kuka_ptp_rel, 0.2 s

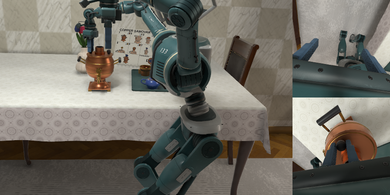R joints -32 134 6 69 -43 77 7, 469 -524 1025, 0 -1 -100, -32 -95 1, 25. L joints -13 144 46 95 145 -101 40, 352 224 1230, 0 0 -100, 0 -100 0, 110. Torso joints 340. Base. Camera 334 1353 1466, -11 -92 -37, -99 9 5

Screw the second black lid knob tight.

R: PTP_REL {A1 0.25, A2 1.38, A3 -2.29, A4 0.08, A5 2.37, A6 -1.03, A7 12.09}
R: GRIP(21.9)
